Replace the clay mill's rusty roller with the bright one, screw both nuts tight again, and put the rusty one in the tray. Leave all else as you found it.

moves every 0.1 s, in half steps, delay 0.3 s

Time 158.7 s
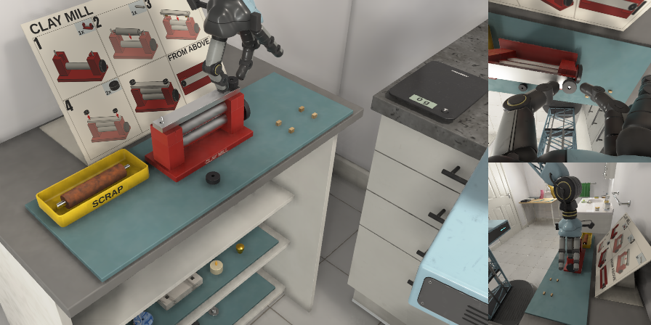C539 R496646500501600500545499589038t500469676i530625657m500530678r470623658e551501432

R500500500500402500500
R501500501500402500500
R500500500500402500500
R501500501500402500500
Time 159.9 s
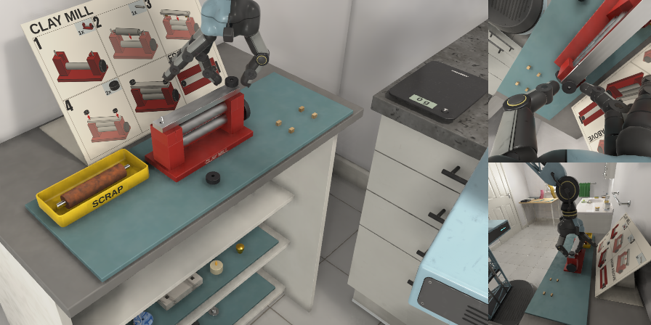C539 R496646499500600500400500491038t500469676i530625657m500530678r470623659e567501449

R500500500500398500500
R501500501500396500500
R503500500500396500500
R499500499500398500500
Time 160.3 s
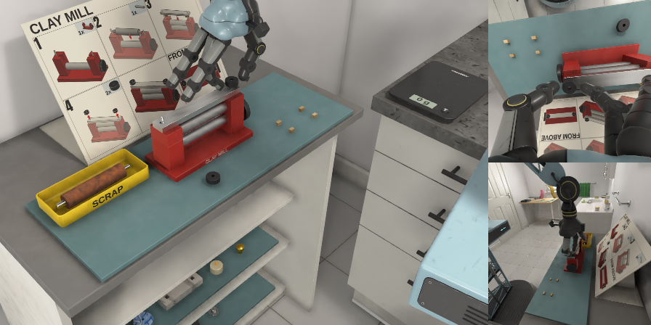C539 R496646500500600500431500428038t500469676i530625657m500530678r470622659e573502455

R499500499500398500500
R500500500500398500500
R500502500500398500500e534520545
R499500501500398500500
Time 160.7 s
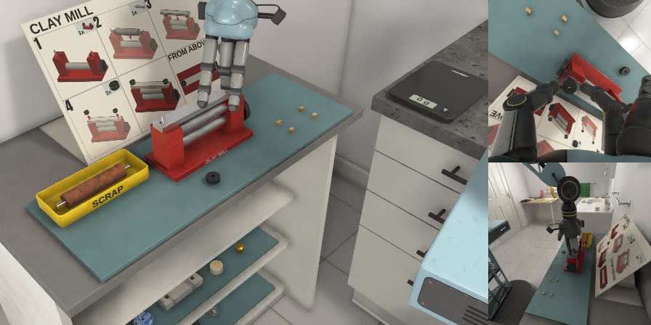C539 R496646500500600500498500400038t500469676i530625657m500530678r470622659e578505462

R499500501500398500500
R500500500500398500500t500501500r500502498
R501500499499422501500t500504500m500496500
R503500500497454500500t500505500m500495500
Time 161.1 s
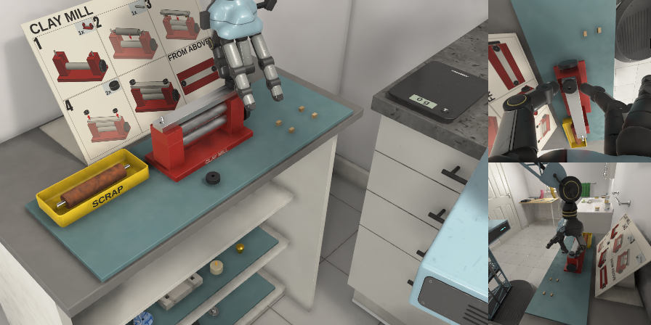C539 R496646500500600500565500424038t500469676i530625657m500530678r470622659e585509470

R500500500500480500500t500505500r500503497
Rt500505500m500495500
Rt500505500m500495500
Rt500505500
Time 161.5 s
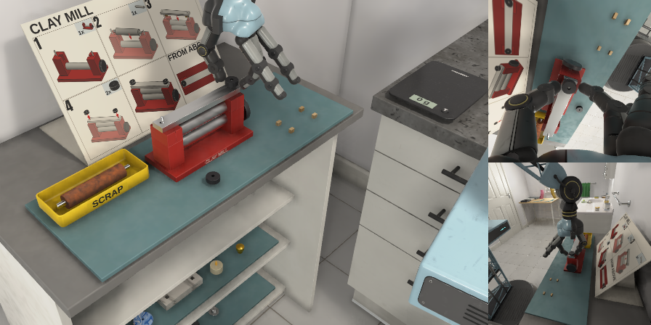C539 R496646500500600500590500456029t500473676i530625657m500526678r470621660e589512475

R500500500500502500500t500501500m500499500
R501500499500530500500t500507498i500497503m500491497r500502498
R501500499500568500500t500512495i500493506m500481493r500499501
R501500499500594500500t500517493i500493506m500476490r500495504
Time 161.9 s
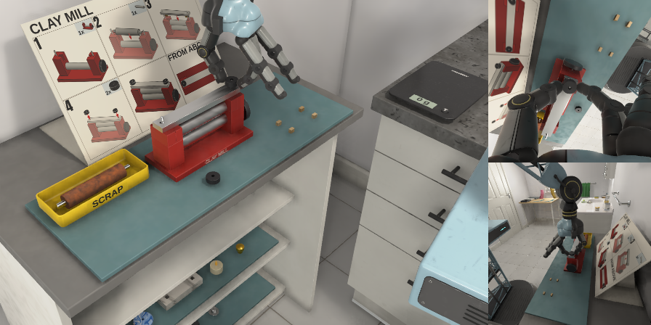C539 R496646500500600500590500456024t500476676i530625657m500523678r470621661e589512475

R500500500500602500500i500492506r500493506
R500498500500602500500t500517493i500492506m500477490r500492506
R500498500500602500500t500517494i500492506r500493505
R500500500500602500500i500492505r500495503
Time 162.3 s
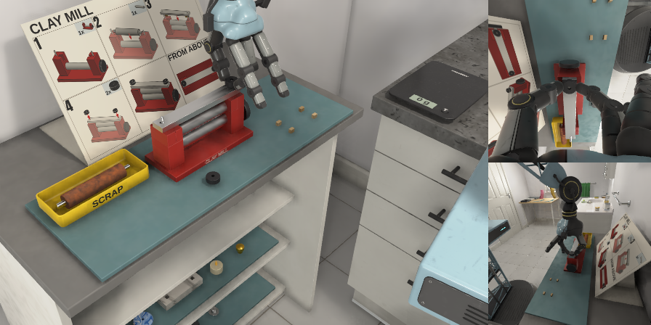C539 R496646500500600500551500414021t500477676i530618663m500521677r470616664e584508468

R503500500500602500500i500492505
R503498500500600500500i500492505r500501499
R501498499500600500500i500492505
R500498500500602500500
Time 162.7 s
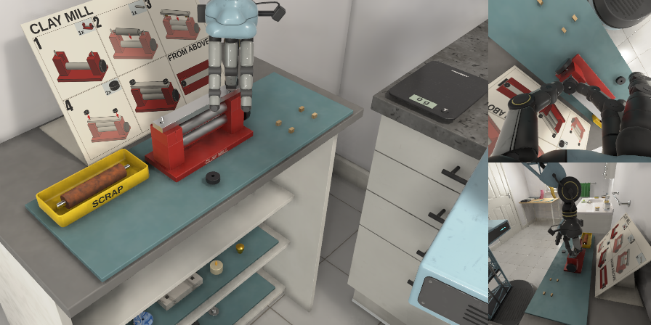C539 R496646500500600500480500402021t500477676i530608670m500521677r470604672e577504461

R500498500500602500500
R500498500500602500500
R501498499500602500500
R500498500500600500500
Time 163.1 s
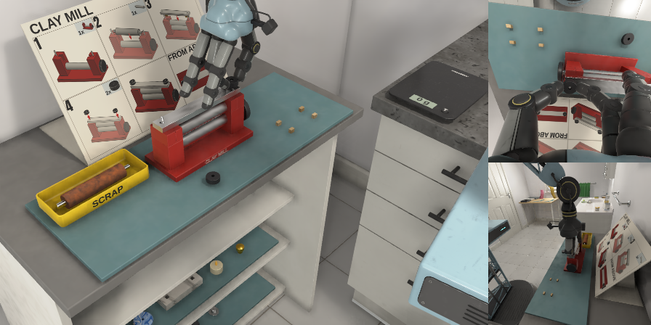C539 R496646500499600500420499440021t500477676i530600674m500521677r470603673e572502454

R500498500500600500500
R500498500499602499500
R500498500499602499500
R500498500501602499500
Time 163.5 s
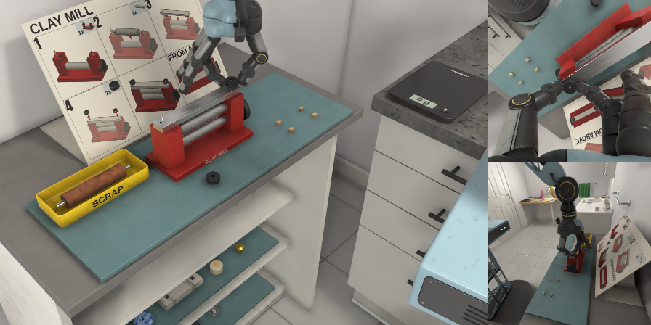C539 R496646500499600500400499507021t500477676i530600675m500521677r470603673e566501448

R500498500501600499500
R500498500500600500500
R500498500500602500500
R500498500500602500500
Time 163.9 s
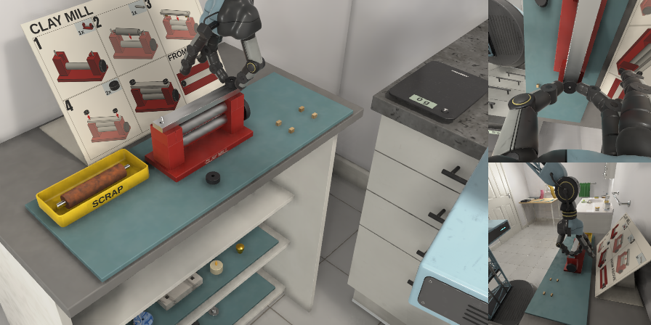C539 R496646500500600500431500572021t500477676i530600675m500521677r470603673e560500441

R500498500500602500500
R501498499500600500500
R501498499501600499500
R501498499501602499500
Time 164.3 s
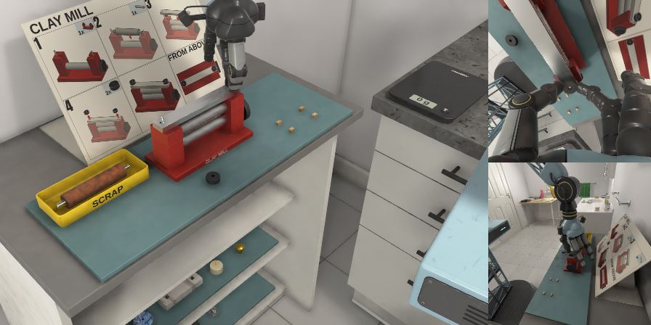C539 R496646500500600500496500600021t500477676i530600675m500521677r470603673e555501436

R500498500500602500500
R501498501500602500500
R501498501500602500500
R500498500500602500500e475508474
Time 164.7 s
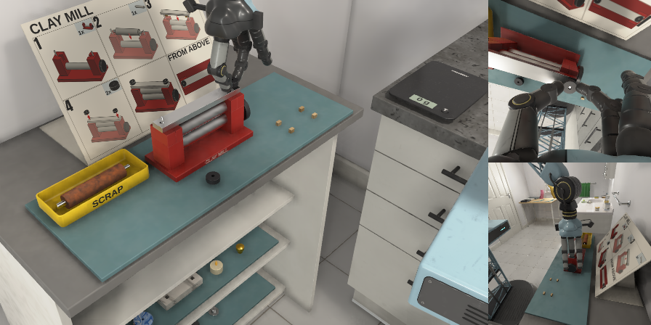C539 R496646500500600500564500577021t500477676i530600675m500521677r470603673e549502430

R501498499500600500500
R501498499500600500500
R500498500501602499500
R500498500500596500500
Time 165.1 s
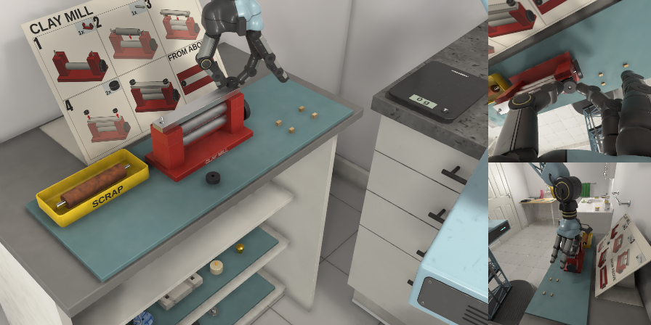C539 R496646500500600500599500516021t500477676i530600675m500521677r470603673e544503424

R501498499500578500500
R501498499500560500500
R501500499499550499500
R501500499499548499500
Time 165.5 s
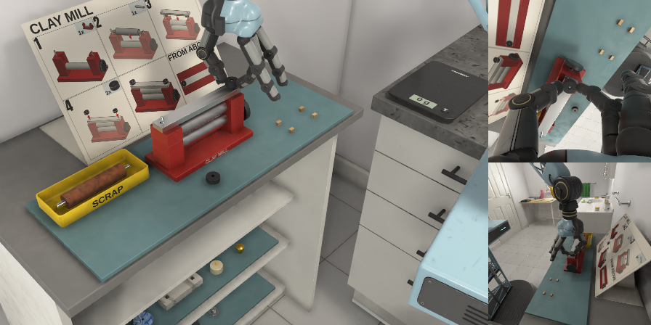C539 R496646500500600500588500452021t500477676i530600675m500521677r470603673e538506418

R503500500500550500500
R504500502501546499500t500511496m500484495r500503498
R506500503501536499500t500503499m500497499r500501499
R506500503500524500500t500499500m500501500r500501500e485510487
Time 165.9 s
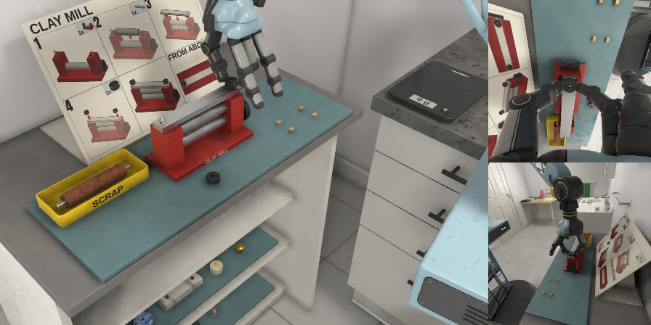C539 R495646499500600499566500425021t500477676i530600675m500521677r470603673e534508415

Rm500501500
R503500500t500499500m500501500
Rt500499500m500501500
Rt500496500i500503498m500504500r500503499
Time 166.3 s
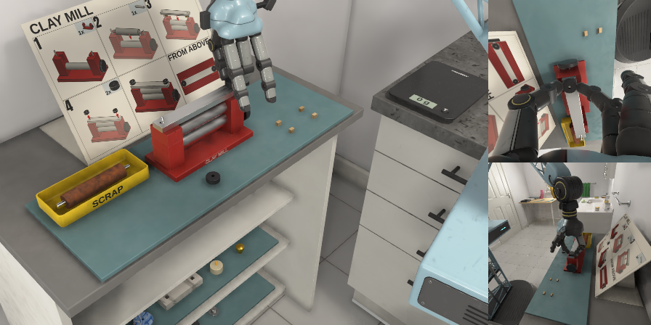C539 R496646500500600500551500414025t500475676i530600675m500523678r470602674e531510412

Rt500492499i500512493m500506500r500510493
Ri500518488r500515489
Rt500496499i500518487r500511492
R499498499t500499500i500513490r500510493
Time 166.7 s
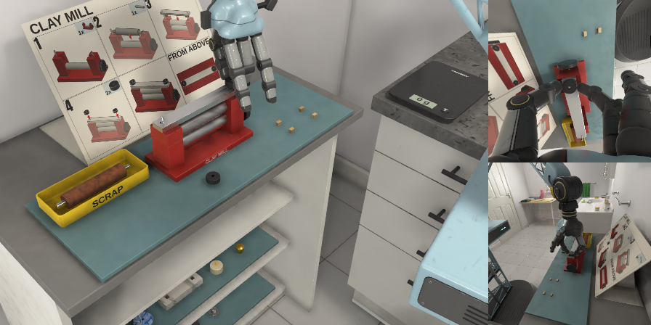C539 R496646500500600500551500414031t500472676i530603673m500526678r470606672e531510412

R500486497t500498500i500508493m500503500r500512490e493502484
R499474496i500505496m500503500r500509492e491502473
R496470487500490500500r500507494e501494472
R496474481500476500500r500504497
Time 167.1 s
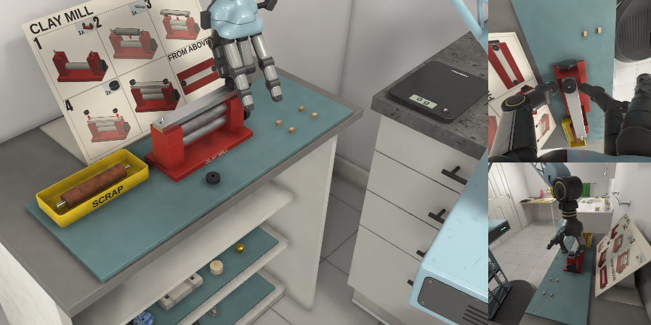C539 R496645500500600500551500414039t500467676i530622659m500530678r470617664e531510411

R496482476500450500500
R494488473500422500500
R492496469500402497500r500501499
R492498469501396499500
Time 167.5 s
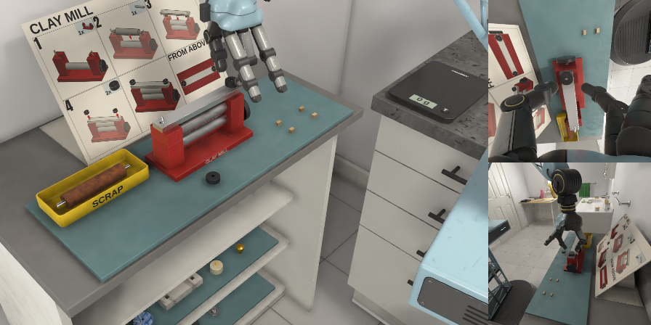C539 R495640496499600500566500424043t500466676i530625657m500532678r470624658e533507407

R493500466500394500500
R493498466499392501500
R495498466499392499500
R495498466500392500500
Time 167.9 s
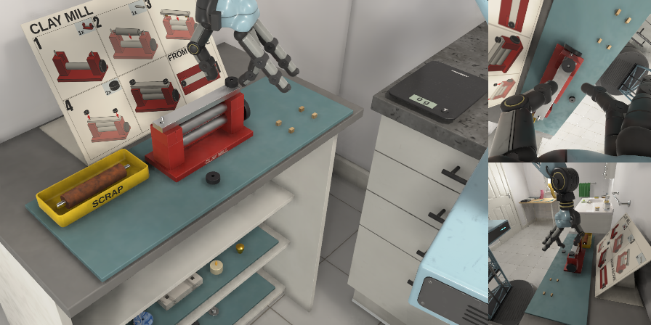C539 R494639490500600500599500487043t500466676i530624657m500532678r470623658e542501410

R494500464500392500500
R493500466499394501500
R493500466499394501500
R493498466500392500500
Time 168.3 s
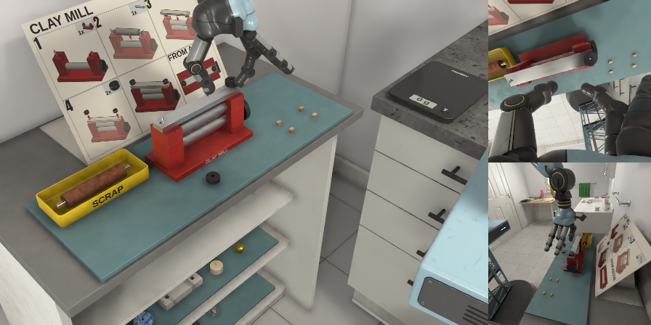C539 R493639482500600501580499560043t500466676i530624657m500532678r470623658e549497413

R493498466500392500500
R493500466499392499500
R494500467499396499500
R494500467500398500500
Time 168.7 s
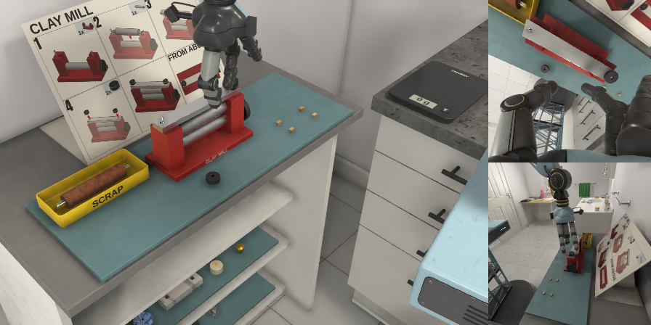C539 R491639475500600501515499599043t500466676i530624657m500532678r470623658e555494415

R494500467499398501500
R494502467497396500500
R494506470499398499500
R494508470500398500500
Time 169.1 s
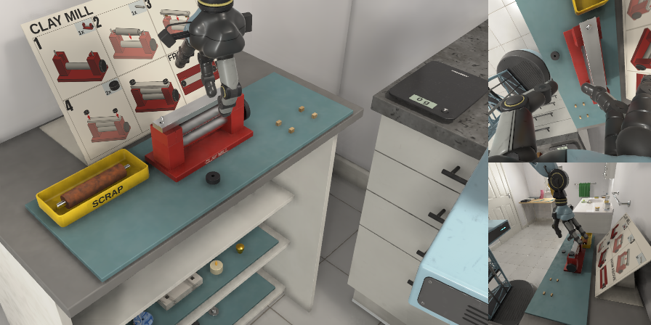C539 R490639468500600501444499583043t500466676i530624657m500532678r470623658e560493418

R495512472500398500500
R497516473500398500500
R494520476500398500500
R494522476499398501500
